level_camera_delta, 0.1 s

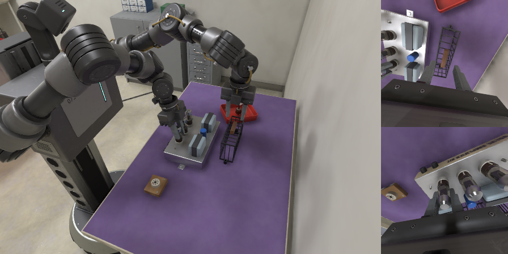R -61 603 631, 21 97 -13, 51 0 86, 25. L 150 529 646, 0 100 0, 93 0 -36, 44. Camera 700, -2 67 74, 100 3 0

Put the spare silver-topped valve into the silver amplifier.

R499500500500500501515 L499500500
